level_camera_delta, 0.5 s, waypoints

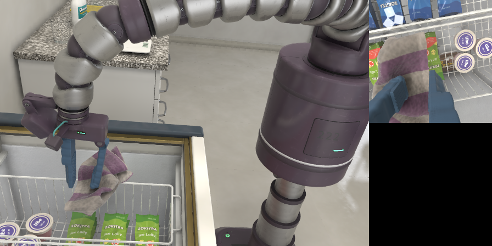R -209 587 638, -6 100 0, -100 -6 -1, 38. Camera 1462, 5 53 85, 100 -10 0

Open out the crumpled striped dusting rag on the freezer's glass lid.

R500527500500500501500
